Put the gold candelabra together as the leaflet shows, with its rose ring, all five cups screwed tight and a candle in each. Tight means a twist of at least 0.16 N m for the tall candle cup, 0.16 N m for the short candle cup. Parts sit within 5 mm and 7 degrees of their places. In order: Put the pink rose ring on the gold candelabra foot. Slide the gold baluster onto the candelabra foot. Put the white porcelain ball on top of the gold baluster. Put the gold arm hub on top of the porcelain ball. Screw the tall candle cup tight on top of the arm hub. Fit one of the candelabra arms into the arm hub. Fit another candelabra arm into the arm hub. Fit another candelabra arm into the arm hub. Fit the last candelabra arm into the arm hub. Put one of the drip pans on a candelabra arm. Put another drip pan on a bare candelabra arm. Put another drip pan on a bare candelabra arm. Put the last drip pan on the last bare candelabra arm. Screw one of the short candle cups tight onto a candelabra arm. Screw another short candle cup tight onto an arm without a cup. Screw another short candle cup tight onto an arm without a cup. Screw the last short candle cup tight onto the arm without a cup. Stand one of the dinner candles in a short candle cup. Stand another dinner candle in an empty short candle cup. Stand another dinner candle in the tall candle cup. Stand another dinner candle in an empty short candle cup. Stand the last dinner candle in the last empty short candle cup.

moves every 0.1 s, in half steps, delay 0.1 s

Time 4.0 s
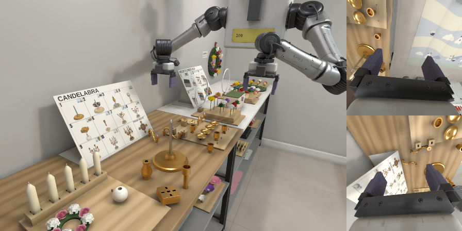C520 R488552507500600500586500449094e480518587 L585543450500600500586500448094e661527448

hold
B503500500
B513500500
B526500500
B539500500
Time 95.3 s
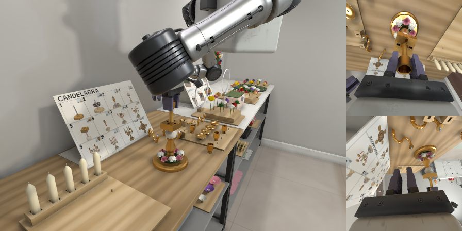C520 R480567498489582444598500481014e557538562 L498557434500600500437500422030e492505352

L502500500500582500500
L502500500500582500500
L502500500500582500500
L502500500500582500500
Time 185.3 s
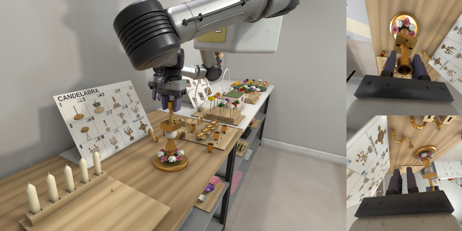C520 R480567498489582444598500481014e557538562 L499558434500600500414500551046e486496354

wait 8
R500498500 L500498500
R500488500e500488500 L500488500e500486500
R500472500e500472500 L500472500e500470500
R500456500e500458500 L500456500e500456500
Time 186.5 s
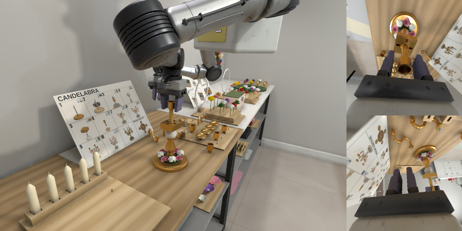C520 R480565498490582444598500481014e557536562 L499557434500600500414500551046e486493354

R500446500e497454504 L500446500e498450500
R500446500e497454504 L500446500e498450500
R500450500e498456502 L498450500e500454500
R500456500e500458500 L500458500e500458500
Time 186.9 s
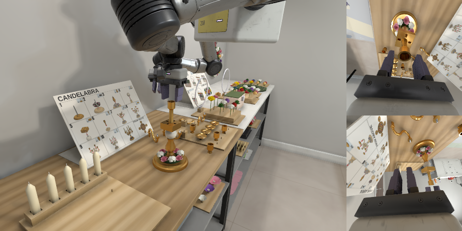C520 R480555498489582444598500481014e556527562 L499546434500600500414500551046e486483354

R500462500e500458498 L500462500e500460500
R500460500e500458498 L500460500e500460500
R500460500e500458500 L500458500e500458500
R500462500e500458498 L500462500e502462500
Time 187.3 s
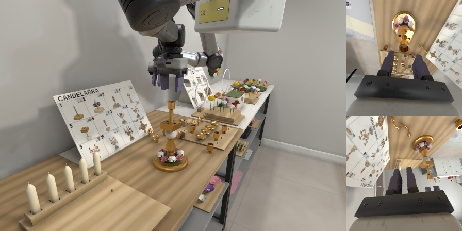C520 R480546498490582444598500481014e556518562 L499538434500600500414500551046e486474354

R500476500e503462496 L500476500e502470500
hold
hold
R500500500
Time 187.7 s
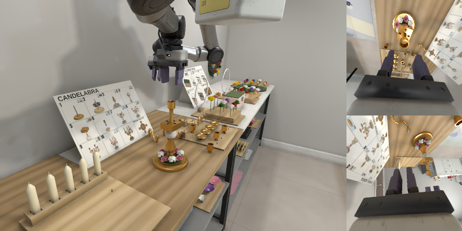C520 R480542498490582444598500481014e557513562 L499534434500600500414500551046e486471354

hold
hold
B499499500
B493494500
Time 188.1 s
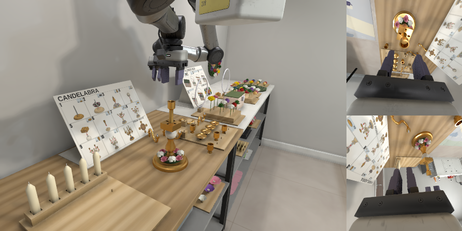C520 R480542498489582444598500481014e557513562 L499533434500600500414500551046e486471355

B483486500
B472477500
B463469500
B456464500
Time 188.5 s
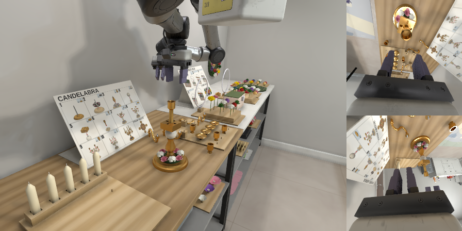C520 R486542509490582444598500481014e563513573 L505533444500600500414500551046e493471365

B451460500
B448457499
B448456499
B449458500
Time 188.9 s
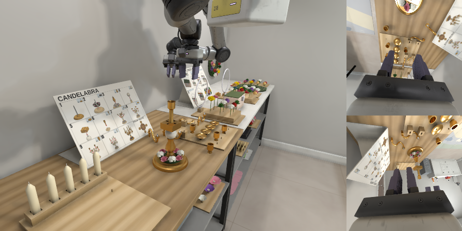C520 R501542533489582444598500481014e577513596 L519533468500600500414500551046e507471388

B453461500
B459466500
B467473500
B476480500
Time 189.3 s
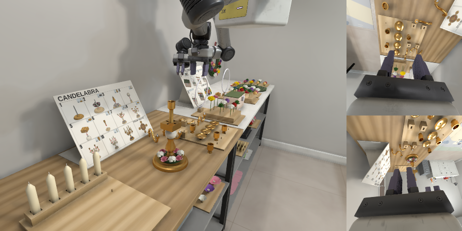C520 R512542552489582444598500481014e589513615 L531534487500600500414500551046e518471408

B487488500
B496496496
B500501485
B501501468
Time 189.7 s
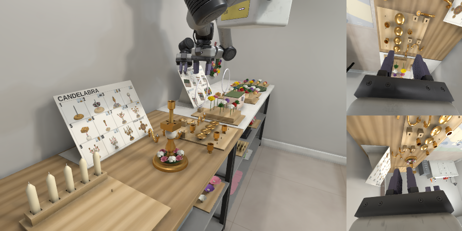C520 R515542556488582444598500480014e593513619 L533533491500600500415500552046e519471413

B500500451
B500500438
B499500431
B500499429
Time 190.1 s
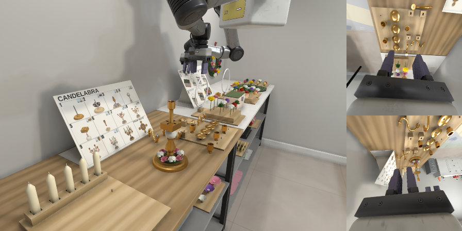C520 R523542567480582447593500464014e610513616 L529533500500600500424500565046e503471425

B500499433
B500500443
B499500457
B500500475
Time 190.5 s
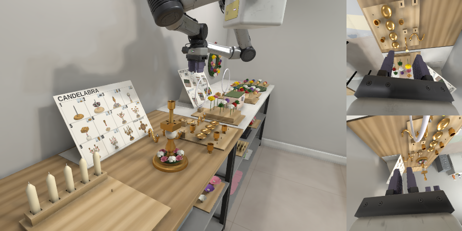C520 R532542578471582451586500449014e626513611 L528533510500600500436500577046e490471440

hold
hold
hold
hold
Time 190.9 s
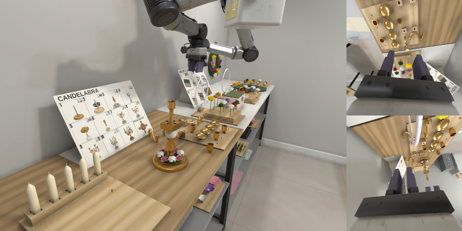C520 R533542578470582451585500448014e627513611 L528533511500600500437500578046e488471442

hold
hold
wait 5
L494504497500496500492
L487508494500492500500
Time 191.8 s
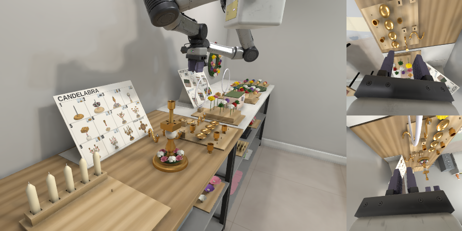C520 R533542579470582451585500448014e627513611 L527534511500600500437500577046e488471441

L475516488500484500500
L466524485500478500500
L457532479498472500500
L449536476498468500492
